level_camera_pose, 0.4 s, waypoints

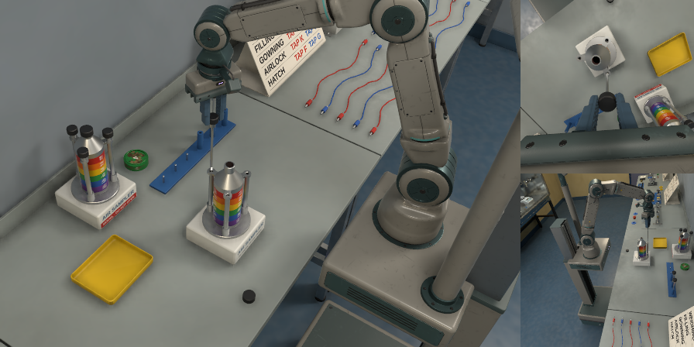R -34 869 1028, 1 100 0, -83 1 -55, 25. Base. Camera 1249, 6 71 70, 100 -8 0
R492717507501600500417501445025 B500500500

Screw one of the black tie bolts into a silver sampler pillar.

R492719507501600500417501445000
